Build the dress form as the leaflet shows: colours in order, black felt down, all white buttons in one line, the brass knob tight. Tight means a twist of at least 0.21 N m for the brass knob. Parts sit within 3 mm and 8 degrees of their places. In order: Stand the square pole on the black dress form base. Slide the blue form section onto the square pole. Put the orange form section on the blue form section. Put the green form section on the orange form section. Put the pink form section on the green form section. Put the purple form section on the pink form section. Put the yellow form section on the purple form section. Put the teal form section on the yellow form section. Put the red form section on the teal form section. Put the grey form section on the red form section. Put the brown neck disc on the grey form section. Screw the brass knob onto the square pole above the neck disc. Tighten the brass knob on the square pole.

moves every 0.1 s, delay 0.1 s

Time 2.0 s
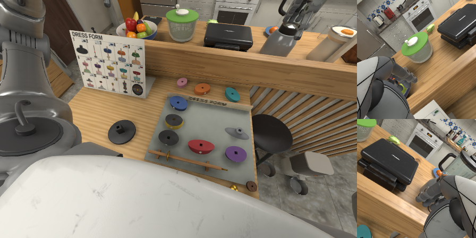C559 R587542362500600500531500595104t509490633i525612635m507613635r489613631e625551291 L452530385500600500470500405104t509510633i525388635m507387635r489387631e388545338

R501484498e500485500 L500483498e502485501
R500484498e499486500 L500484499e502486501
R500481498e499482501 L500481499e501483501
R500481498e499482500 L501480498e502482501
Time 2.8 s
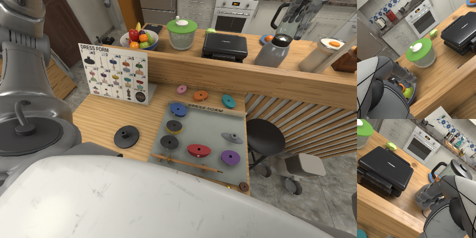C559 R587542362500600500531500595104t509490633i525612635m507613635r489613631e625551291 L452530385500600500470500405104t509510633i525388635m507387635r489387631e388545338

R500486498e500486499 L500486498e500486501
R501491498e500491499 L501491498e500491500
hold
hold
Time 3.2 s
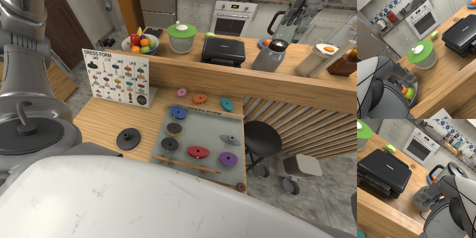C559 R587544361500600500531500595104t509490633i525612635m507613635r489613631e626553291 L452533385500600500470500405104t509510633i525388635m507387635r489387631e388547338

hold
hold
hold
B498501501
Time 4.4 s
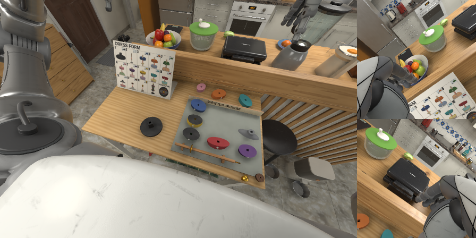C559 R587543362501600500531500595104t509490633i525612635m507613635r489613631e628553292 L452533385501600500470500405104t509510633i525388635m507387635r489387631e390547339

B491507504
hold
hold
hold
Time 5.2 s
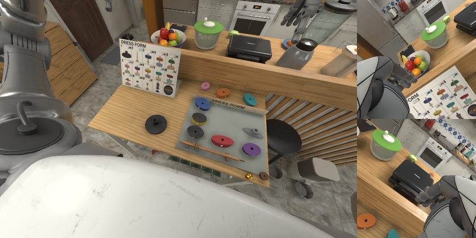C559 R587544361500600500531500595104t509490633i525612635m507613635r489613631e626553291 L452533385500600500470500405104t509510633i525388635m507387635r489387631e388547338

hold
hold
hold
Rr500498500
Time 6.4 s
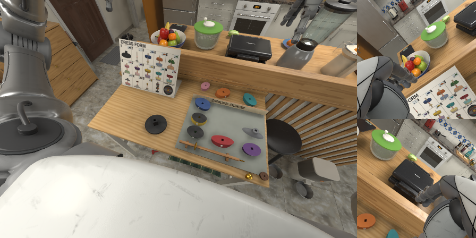C559 R587544362500600500531500595104t509490633i526612635m507613635r490543575e626553291 L452533385500600500470500405104t509510633i525388635m507387635r489387631e388547338

R498503498499496499500t501507501i500494501m500494500e504496496
R495507497497492497500t502510500i500491500m500491500e508488493
R492512495495488495500t502510500i500492499m500490500e512483488
R491515494495485495500t502510500m500490500e511482489
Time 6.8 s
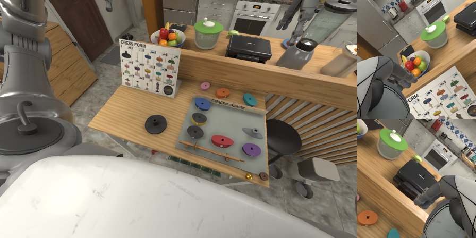C559 R584548361505600496520503598086t510501634i526602636m506604635r490544571e629549287 L452533385500600499470500405104t509510633i525388635m507387635r489387631e388547338

R490515493495483495500t502510500i500495499m500489500e511481488 Le502500502
R489517493494483495500t502510500i500493500m500489500e507482491
R490515494494483495500t502511500i500490500m500489500e502491497
R490516494494483495500t502510500i500489500m500489500e499502502
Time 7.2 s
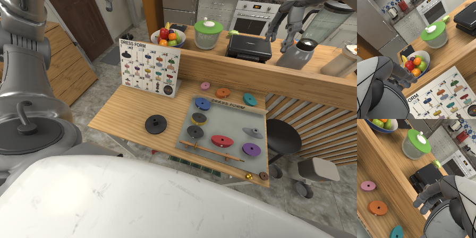C559 R580555358515598489495512599063t512513634i526594635m506590635r490544571e632542284 L452533385500600500470500405104t509510633i525388635m507387635r489387631e387546338

R489516495494484495500t502510500i500489500m500489500e497506505
R488515495494484495500t501507500i500489500m500495500
R488516494494483495500t500502500i500495500m500495500
R489514494494483495500t500502500i500495500
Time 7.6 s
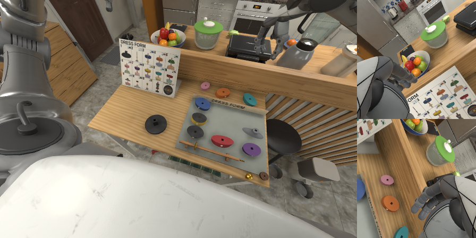C559 R576562356527595486472522594042t514523634i526581635m506580635r490544571e630543286 L452533385500600500470500405104t509510633i525388635m507387635r489387631e388546338

R490516492494484495500t500503500i500498500
R490516491495484495500t501517497i499491499m500492498r500500497
R490516491495483497500t500501500i500499500m501500500r499500500
R490516491494483498500m500501500r500500501
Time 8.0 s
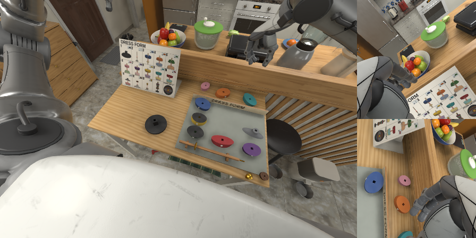C559 R571569353537592486452532582026t516532633i525575635m507574634r489544570e629545288 L452533385500600500470500405104t509510633i525388635m507387635r489387631e388546338

R490517490494483498500m500504501
R490517490494482498500
R491516490495482498500t500498500
R491516489495483498500
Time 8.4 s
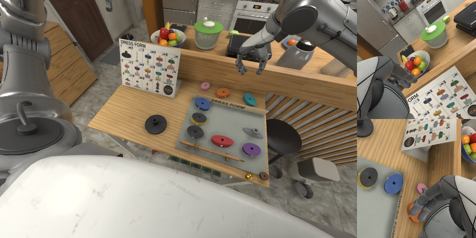C559 R567577350544589489434540563037t514524634i526578635m507578635r490544572e627549289 L452533385500600500470500405104t509510633i525388635m507387635r489387631e388546338

R491517489494483499500
R491517489494483499500
R491517489495483498500
R491516489495483498500
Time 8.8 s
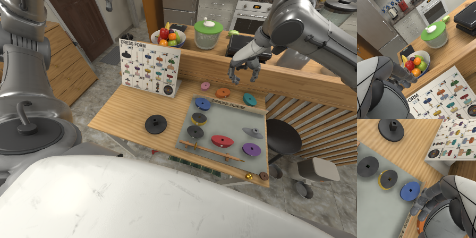C559 R563584346549587494421547540038t514524634i526578635m507578635r490544572e626552290 L452533385500600500470500405104t509510633i525388635m507387635r489387631e388546338

R491516489494482499500
R491517488494482500500
R490517486495483501500
R490517484495483501500 L501499498
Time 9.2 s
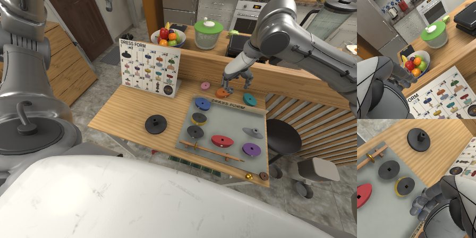C559 R559592341550586500414550514038t514524634i526578635m507578635r490544572e624556292 L452533385500600500470500405104t509510633i525388635m507387635r489387631e388546338

R491517483494483502500
R492518483494483503500
R492518483495482503500
R491517484495483503500
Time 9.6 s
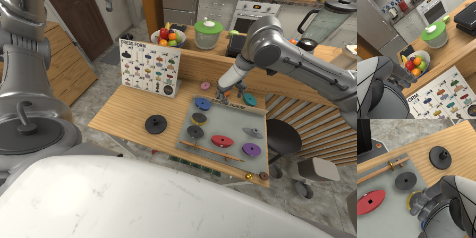C559 R555600335547588506413547487038t514524634i526578635m507578635r490544572e623562291 L452533385500600500470500405104t509510633i525388635m507387635r489387631e388546338

R491517484494483503500
R492517484494483503500
R492517483494483503500
R492517482494483503500
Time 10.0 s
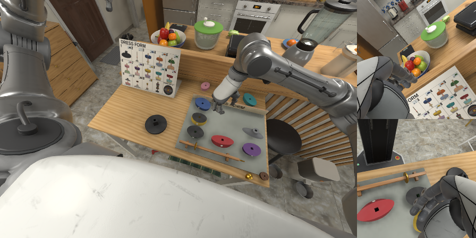C559 R551608328541591510418541460038t514524634i526578635m507578635r490544572e622567291 L452533385500600500470500405104t509510633i525388635m507387635r489387631e388546338

R493517482495483504500
R493519480495483505500
R492520478494484506500
R491519477494484507500
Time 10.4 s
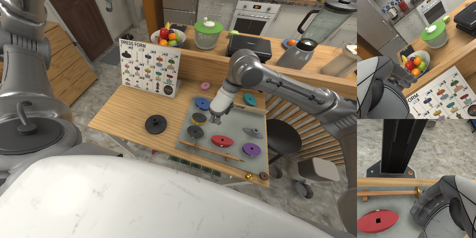C559 R547616320531594512428531438038t514524634i526578635m507578635r490544572e621573290 L452533385500600500470500405104t509510633i525388635m507387635r489387631e388546338

R490518477494484508500
R491518477494485508500
R492519477494485508500
R492519476494484508500
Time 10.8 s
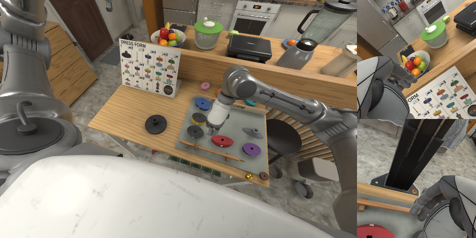C559 R542625311517598509443517420038t514524634i526578635m507578635r490544572e620581287 L452533385500600500470500405104t509510633i525388635m507387635r489387631e388546338

R492518477494484508500
R492518478494485508500
R494516480495488507500
R496512484496491505500
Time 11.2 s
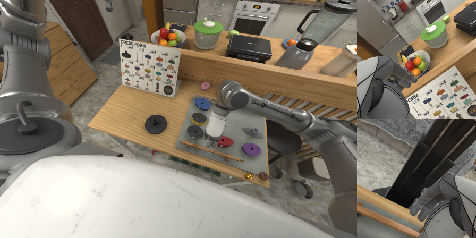C559 R538633302505600503460505408038t514524634i526578635m507578635r490544572e618588285 L452533385500600500470500405104t509510633i525388635m507387635r489387631e388546338

R497508488497493503500
R498505492498495502500
R499503495499497502500
R499502496
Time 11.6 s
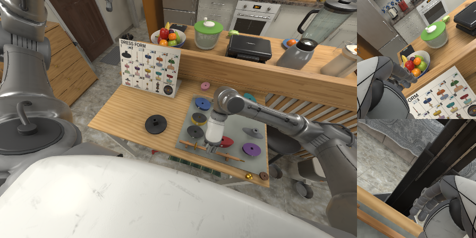C559 R537636298500600500468500405038t514524634i526578635m507578635r490544572e617591284 L452533385500600500470500405104t509510633i525388635m507387635r489387631e388546338

hold
hold
R501499499
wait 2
R501499498
R501499497500499500500
R501499498
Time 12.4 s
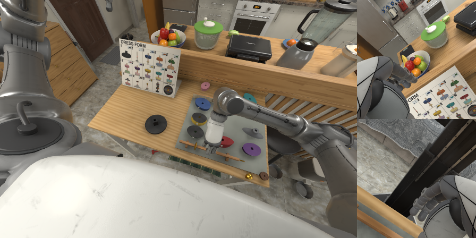C559 R537636298500600500468500405038t514524634i526578635m507578635r490544572e617591283 L452533385500600500470500405104t509510633i525388635m507387635r489387631e388546338

R501499499500500500500
hold
R501502498
R500511498
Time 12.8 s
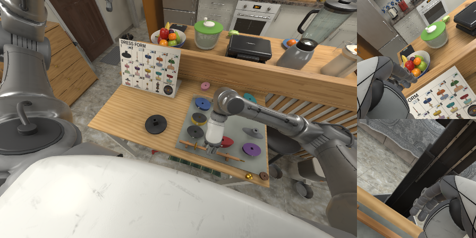C559 R537636298500600500468500405038t514524634i526578635m507578635r490544572e617591283 L452533385500600500470500405104t509510633i525388635m507387635r489387631e388546338

R500520499
R501526499
R501528499
R501524498
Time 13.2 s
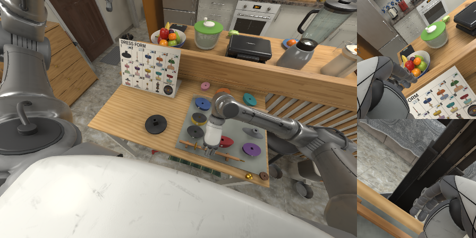C559 R537645298500600499468499405038t514524634i526578635m507578635r490544572e616596281 L452533385500600500470500405104t509510633i525388635m507387635r489387631e388546338

R501518498
R501513498
R501509499
R501505499
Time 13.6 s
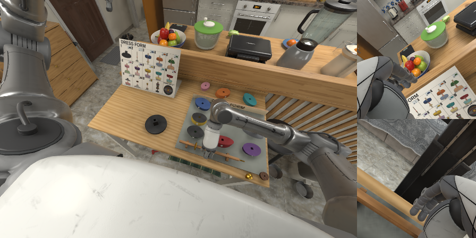C559 R537653298500600499468500405038t514524634i526578635m507578635r490544572e615599279 L452533385500600500470500405104t509510633i525388635m507387635r489387631e388546338

hold
R500500499
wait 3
Rt500503500i500497500m500496500
Rt501507500i500493500m500493500
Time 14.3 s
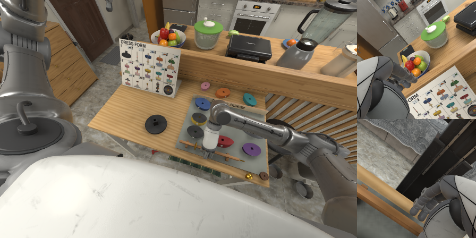C559 R537654298500600500468500405038t514524634i526578635m507578635r490544572e615600279 L452533385500600500470500405104t509510633i525388635m507387635r489387631e388546338

Rt502510500i500490500m500490500
Rt502510500i500489500m500489500
Rt501509500i500490500m500493500
Rt501507501i500495500m500495500
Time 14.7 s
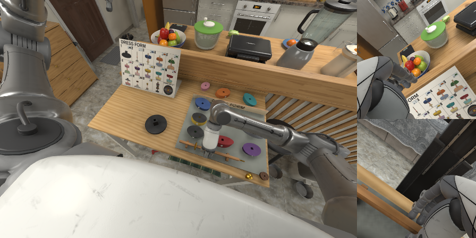C559 R537654298500600500468500405016t516534634i526566635m507566636r490544572e615600279 L452533385500600500470500405104t509510633i525388635m507387635r489387631e388546338

Rt500502501i500496500m500496500
Rt500500499i500498499m500499499
R501500499t501512495i498492497m500494497r500500498
Rt502523491i498489496m499490495r500500497
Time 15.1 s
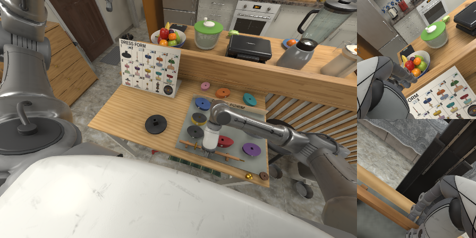C559 R537654298500600500468500405010t516536634i526562635m507563635r490544572e615600279 L452533385500600500470500405104t509510633i525388635m507387635r489387631e388546338

Rt503525490i498489496m499489495r500500497
Rt503529487i497486494m499487493r500500497
Rt503528487r500500497
Rt503527488i497485494m500487494r500500497
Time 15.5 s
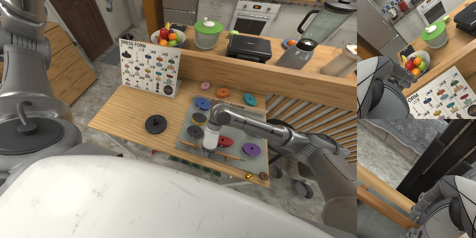C559 R537654298500600500468500405006t517539633i525562635m506562635r490544568e615600279 L452533385500600500470500405104t509510633i525388635m507387635r489387631e388546338

Rt505526489r500498498
Rm499487494r500497497
hold
hold
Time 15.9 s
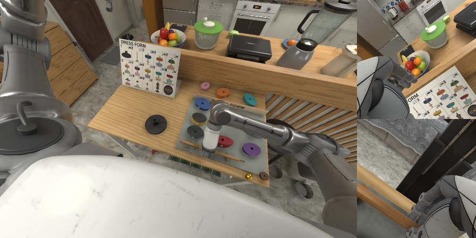C559 R537654298500600500468500405006t517540633i525562635m507562635r490542564e615600279 L452533385500600500470500405104t509510633i525388635m507387635r489387631e388546338

hold
hold
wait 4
R501487499
R501472499
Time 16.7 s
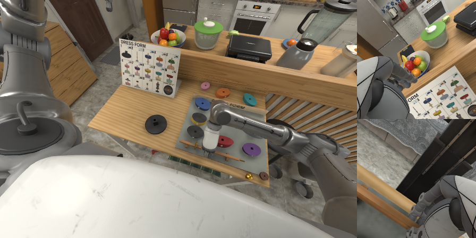C559 R537652298500600500468500405006t517539633i525562635m506562635r490541563e615599279 L452533385500600500470500405104t509510633i525388635m507387635r489387631e388546338

R499459500500501500500
R495453501498503499500
R489462505494508499500
R483476510490513498500
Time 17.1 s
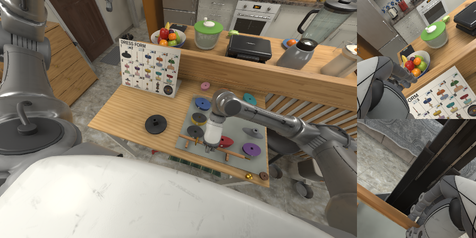C559 R535635299501600497463497407006t517539633i525562635m506562635r490541563e615591285 L452533385500600500470500405104t509510633i525388635m507387635r489387631e388546338

R480487513489515498500
R479492513489516498500
R480493512489516498500
R481493513490515498500
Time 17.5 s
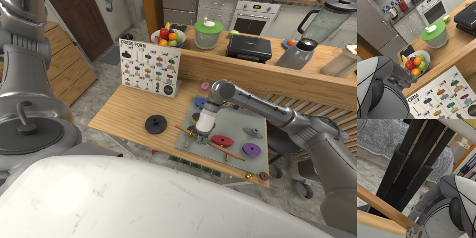C559 R526631304502598479442484420006t517539633i525562635m506562635r490541563e609591291 L452533385500600500470500405104t509510633i525388635m507387635r489387631e388546338

R482493513490515498500
R481493513490515498500
R482493512490515498500
R482493511490516499500
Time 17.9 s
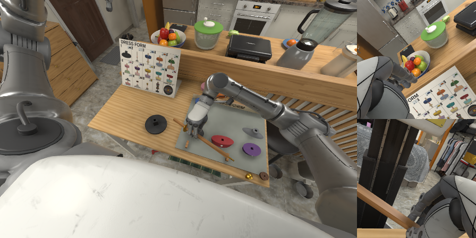C559 R517628309499593463425475438006t517539633i525562635m506562635r490541563e603591295 L452533385500600500470500405104t509510633i525388635m507387635r489387631e388546338

R482493511490516498500
R482494510491515498500
R482494511491515498500
R483493512490516498500
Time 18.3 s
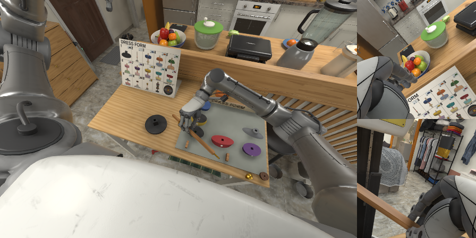C559 R509625314492587451413470461006t517539633i525562635m506562635r490541563e599592296 L452533385500600500470500405104t509510633i525388635m507387635r489387631e388546338

R483493512490516498500
R483493512490515498500
R482494511490515498500
R482495511490516498500
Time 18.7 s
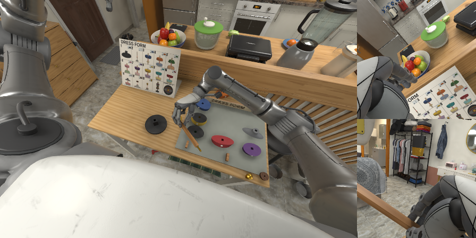C559 R500622320483578440406470487006t517539633i525562635m506562635r490541563e596593297 L452533385500600500470500405104t509510633i525388635m507387635r489387631e388546338

R482495510491516498500
R482494510491516498500
R482493510490516499500
R482493510490515499500
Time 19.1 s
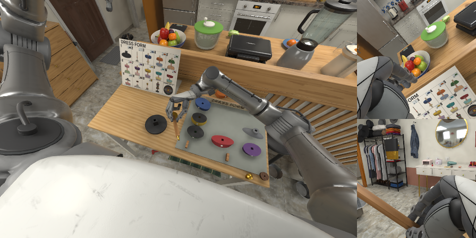C559 R492619325470569434405473514006t517539633i525562635m506562635r490541563e594594298 L452533385500600500470500405104t509510633i525388635m507387635r489387631e388546338

R482494510490515498500
R481494510490516498500
R482494510490516498500
R484494510491516498500e500496503
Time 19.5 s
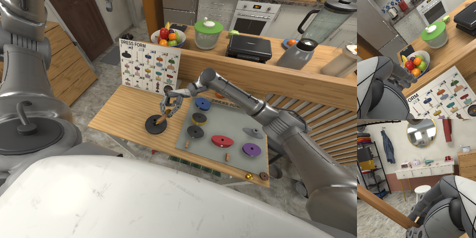C559 R483616330457559432410480539006t517539633i525562635m506562635r490541563e593595298 L452533385500600500470500405104t509510633i525388635m507387635r489387631e388546338

R484493510491516498500
R484493510490516498500
R483493509490516498500
R482494508490516498500
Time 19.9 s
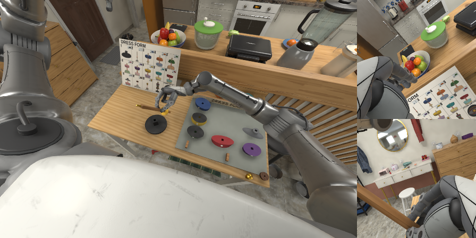C559 R474613335444551435421491561006t517539633i525562635m506562635r490541563e593592300 L452533385500600500470500405104t509510633i525388635m507387635r489387631e388546338

R482494508490516498500
R483493509490516497500
R483493509490516497500
R482494509490516498500
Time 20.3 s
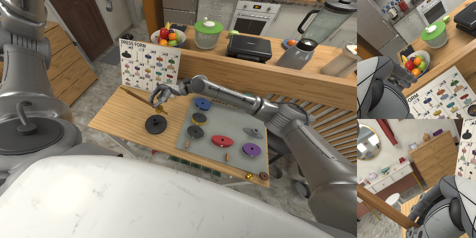C559 R466610341431543441437506578006t517539633i525562635m506562635r490541563e592587303 L452533385500600500470500405104t509510633i525388635m507387635r489387631e388546338

R481494508491516498500
R481493508491515498500
R481493508490515498500
R482494508490516498500
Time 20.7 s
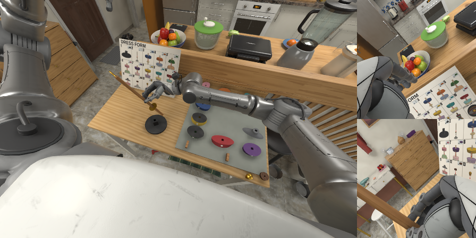C559 R457608346421537452456520588006t517540633i525562635m506562635r490541563e587587305 L452533385500600500470500405104t509510633i525388635m507387635r489387631e388546338

R485494506492514498500
R488494505494511499500
R492495503496508499500
R495497500497505499500
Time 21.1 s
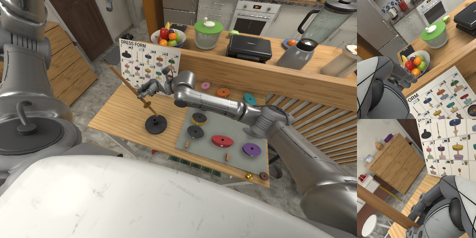C559 R451606350414535462472531591006t517540633i525562635m506562635r490541563e580595303 L452533385500600500470500405104t509510633i525388635m507387635r489387631e388546338

R497498499498503500500
R498498499499502500500
hold
R500499498
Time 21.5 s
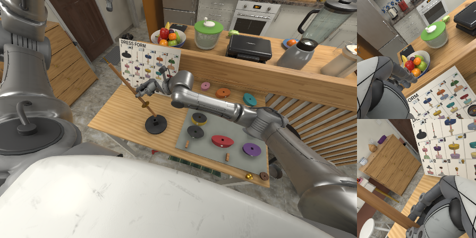C559 R450606350413534464475533591006t517540633i525562635m506562635r490541563e578596303 L452533385500600500470500405104t509510633i525388635m507387635r489387631e388546338

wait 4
R501499498
hold
hold
R500501496501501501500
R500504495501502502500
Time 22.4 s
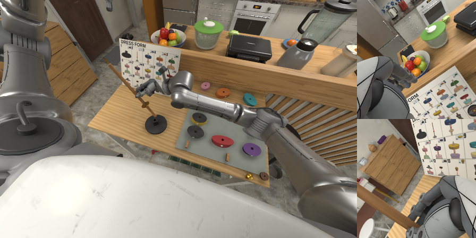C559 R450606350413534464475533591006t517540633i525562635m506562635r490541563e578597302 L452533385500600500470500405104t509510633i525388635m507387635r489387631e388546338

R499505494501502502500
R499506494502502501500
R500508495
R500509498
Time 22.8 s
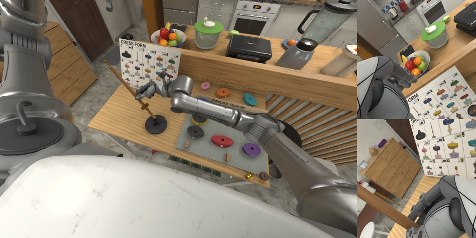C559 R449609348412534467477530593006t517540633i525562635m506562635r490541563e577603298 L452533385500600500470500405104t509510633i525388635m507387635r489387631e388546338

R500508499
R500506499
R500504498
R501503498
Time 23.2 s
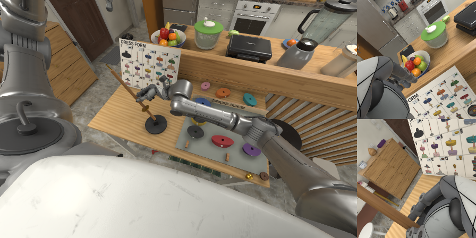C559 R449612348412533467477530593006t517540633i525562635m506562635r490541563e577604297 L452533385500600500470500405104t509510633i525388635m507387635r489387631e388546338

R500502499
R498501500
R497500500
R498500501
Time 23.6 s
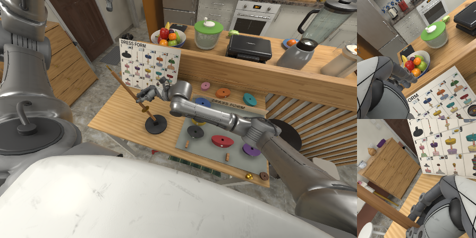C559 R448613348412533467477530593006t517540633i525562635m506562635r490541563e575605297 L452533385500600500470500405104t509510633i525388635m507387635r489387631e388546338

R498500500
R499499499501500501500
R506497496503501505500
R513496492504500510500
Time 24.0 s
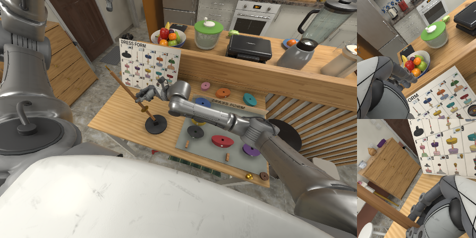C559 R448614349411532468477529593006t517540633i525562635m506562635r490541563e576606296 L452533385500600500470500405104t509510633i525388635m507387635r489387631e388546338

R516496490505499512500
R516496491505498512500
R515497491505501511500
R513498491505504509500
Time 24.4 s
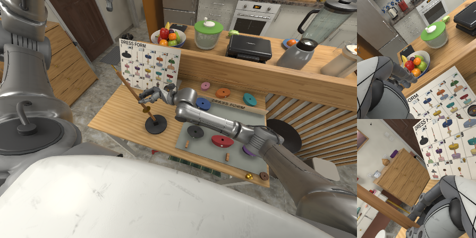C559 R454612346407520469472518594006t517539633i525562635m506562635r490541563e582613288 L452533385500600500470500405104t509510633i525388635m507387635r489387631e388546338

R511498492504500508500
R510499494503496508500
R510500495503500508500
R511501494504505507500
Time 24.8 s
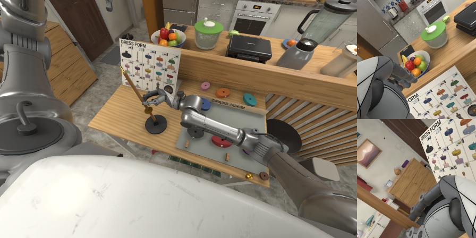C559 R459611344405511470471509595006t517539633i525562635m506562635r490541563e586616283 L452533385500600500470500405104t509510633i525388635m507387635r489387631e388546338

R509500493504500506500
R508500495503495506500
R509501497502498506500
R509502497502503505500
